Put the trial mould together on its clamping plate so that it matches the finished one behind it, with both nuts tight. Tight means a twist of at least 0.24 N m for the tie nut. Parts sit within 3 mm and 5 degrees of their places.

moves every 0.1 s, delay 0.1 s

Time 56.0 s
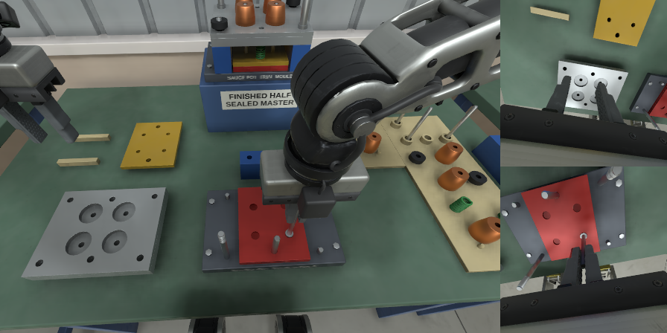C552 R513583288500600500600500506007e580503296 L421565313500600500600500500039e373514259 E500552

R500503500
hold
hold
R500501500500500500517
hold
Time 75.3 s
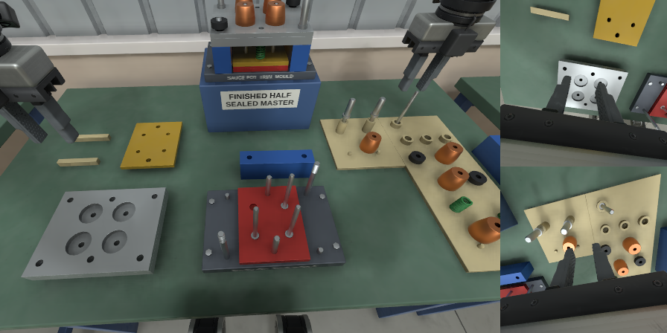C552 R585571359499600499600501505028e599514288 L421565313500600500600500500039e373514259 E500552

R527507523
R515507514
R505504507
R501501503
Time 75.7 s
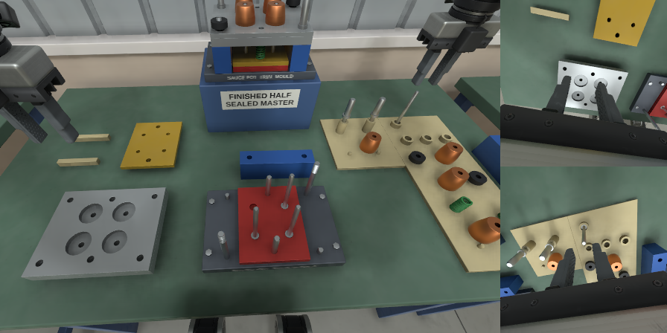C552 R593574366500600500600500505028e593517294 L421565313500600500600500500039e373514259 E500552

hold
hold
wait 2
R500509500
R500519500
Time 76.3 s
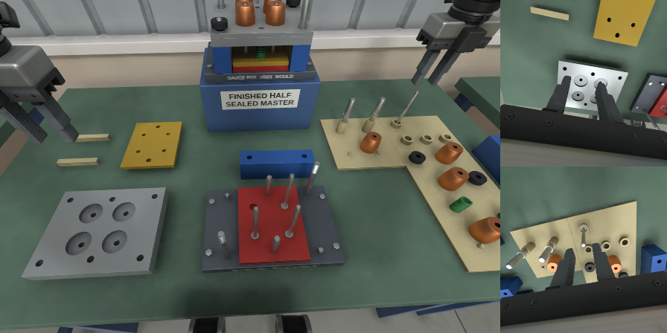C552 R593574366500600500600500506028e593518294 L421565313500600500600500500039e373514259 E500552

R500525500
R500526500
R500522500
R500515500
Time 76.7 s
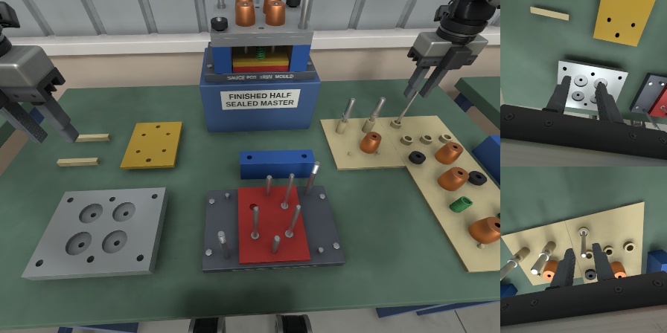C552 R593585366500600500600500506028e594523294 L421565313500600500600500500039e373514259 E500552

R499508500
R500503500500500500472
R500501500
hold
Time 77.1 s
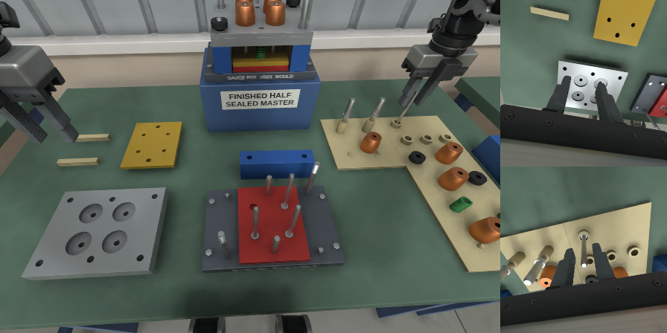C552 R593588366500600500600500505009e594524294 L421565313500600500600500500039e373514259 E500552

hold
R500498500
R500489500
R497479499
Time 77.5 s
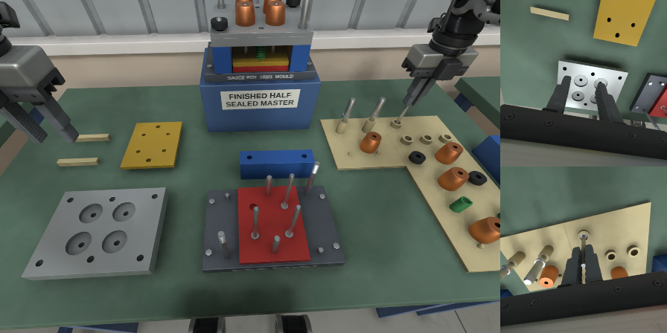C552 R593586366500600500600500506007e594523294 L421565313500600500600500500039e373514259 E500552

R483476489
R468478478e516477484
R457482470e516479483
R450484466
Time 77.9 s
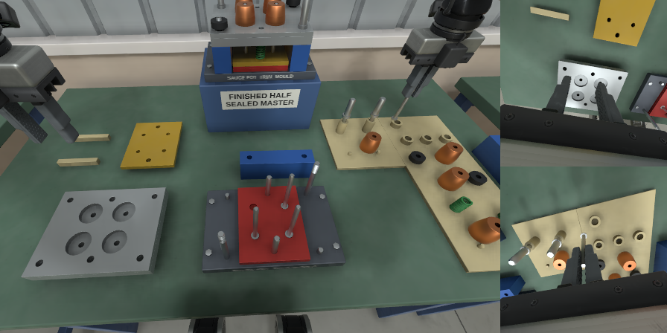C552 R581577358500600501600499506007e600515288 L421565313500600500600500500039e373514259 E500552

R448486465
R447487464
R446488464
R446488464e493486501
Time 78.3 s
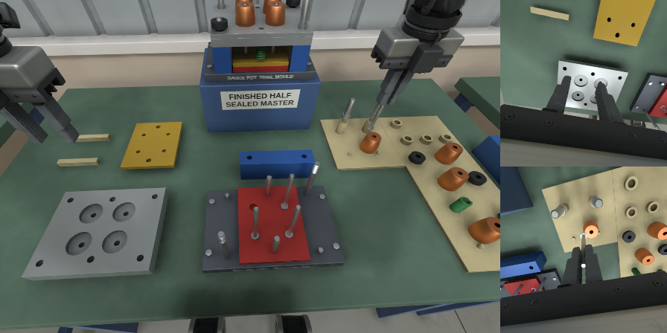C552 R558571342500600501600499506007e601509285 L421565313500600500600500500039e373514259 E500552

R446489464e488484504
R446490464
R446491464
R446491464
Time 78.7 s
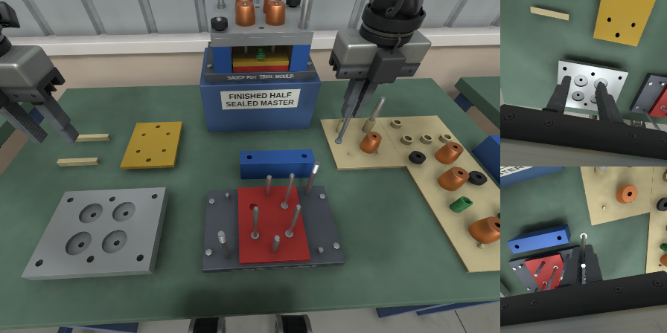C552 R534566327500600501600499505007e595503288 L421565313500600500600500500039e373514259 E500552

R446493464
R446494464e465484513
R446497464e460484513
R447501464e457488513
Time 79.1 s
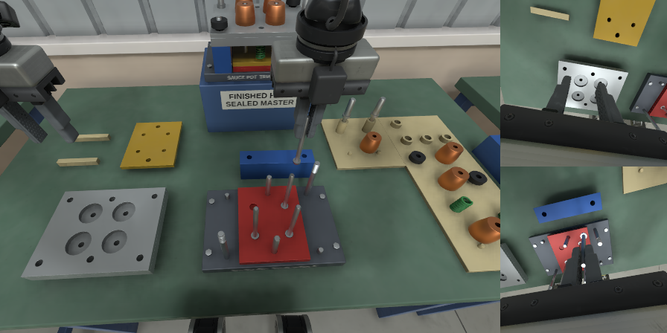C552 R511564311501600500600499505007e580496294 L421565313500600500600500500039e373514259 E500552

R458515472e462497513
R473531482
R487536491
R496530497
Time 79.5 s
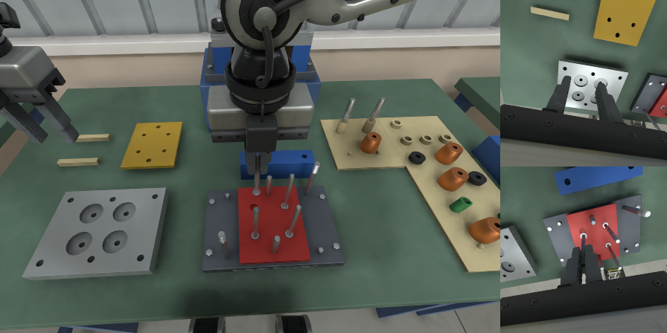C552 R498575301500600500600500505007e566498299 L421565313500600500600500500039e373514259 E500552

R499519500
R500510501
R500504501
hold
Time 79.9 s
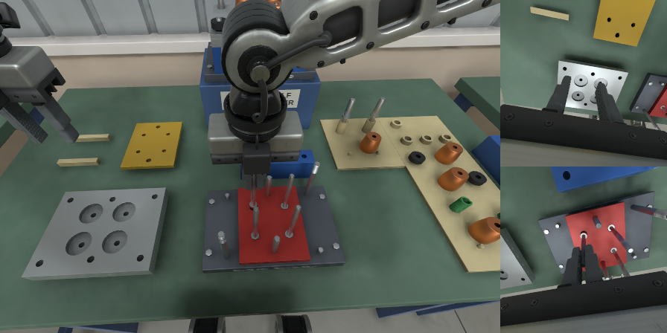C552 R498581302500600500600500505007e565501300 L421565313500600500600500500039e373514259 E500552

hold
R501501500
R501502499
R500503499
R500502500
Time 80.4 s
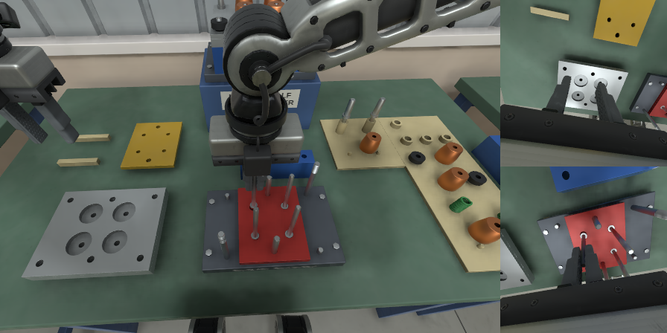C552 R498581301500600500600500505007e565501301 L421565313500600500600500500039e373514259 E500552

R500502500
R500502500
R500502500
R500502500
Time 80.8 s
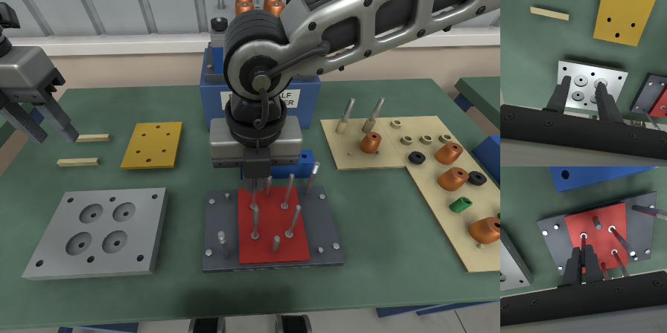C552 R498582301500600500600500505007e565501301 L421565313500600500600500500039e373514259 E500552

R500503500
R500504500
R500503500
hold
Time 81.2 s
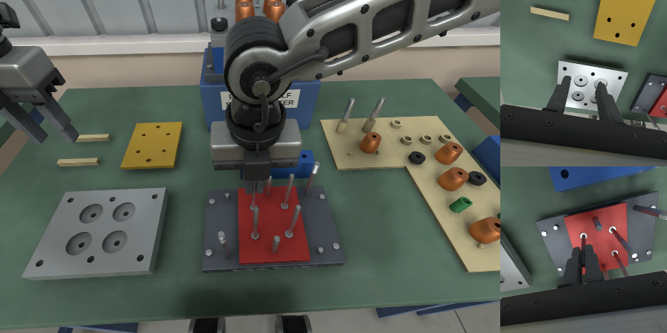C552 R498583302500600500600500505007e565502301 L421565313500600500600500500039e373514259 E500552

hold
R500501500500500500517
hold
hold
hold
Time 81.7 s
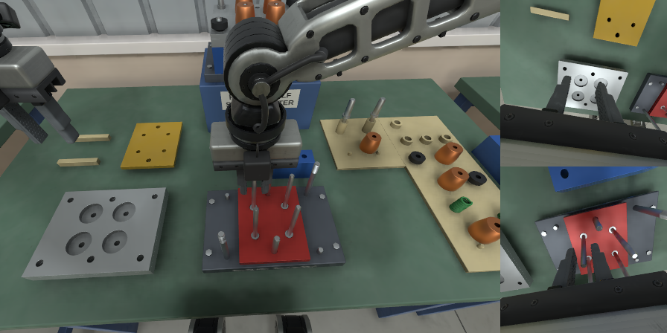C552 R498584301500600500600500505024e565502301 L421565313500600500600500500039e373514259 E500552

R500496500
R500489500
R500483500
R500480500
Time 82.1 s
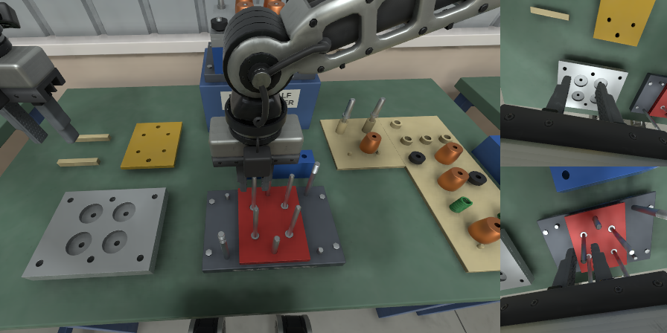C552 R498580301500600500600500505024e566500300 L421565313500600500600500500039e373514259 E500552

R500479500
R500480500
R500485500
hold
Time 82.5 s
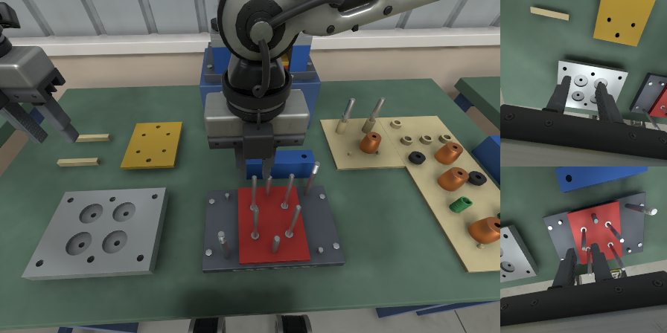C552 R498571301500600500600500505024e567497298 L421565313500600500600500500039e373514259 E500552

R500499500
hold
hold
B504500502
B515500508
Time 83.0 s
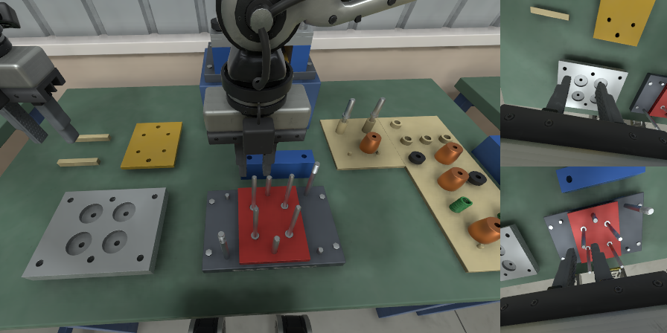C552 R498571301500600500600500505024e567497299 L421565313500600500600500500039e373514259 E500552

B525500513
B527500514
B517500509
hold
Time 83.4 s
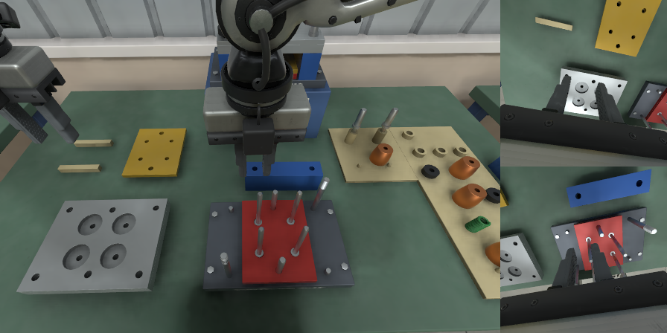C552 R498571301500600500600500505024e567497298 L421565312500600500600500500039e373514259 E500552

hold
hold
hold
hold
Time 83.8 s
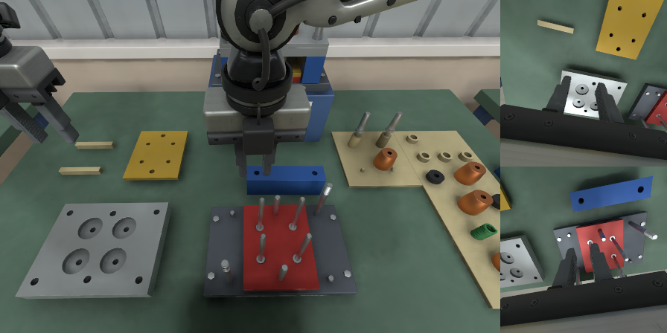C552 R498571301500600500600500505024e567497298 L421565313500600500600500500039e373514259 E500552

hold
R498499502500492499500
R495498505500481498515 L500500500500501500500
R491499508501471497500 L500499502500508501500
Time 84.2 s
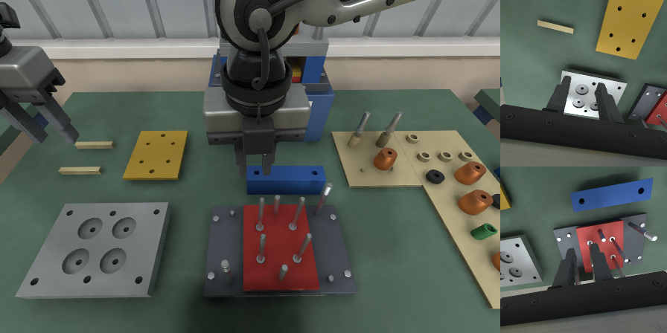C552 R497571302501600500599499514024e566497299 L421565313500600500600500500039e373514259 E500552

R489501511502463496500 L500499503500518502500
R487503513502459496500 L501501506501528503500
R486505514503457496500 L501503508502536504500
R486506514504457497500 L501505509502541504500
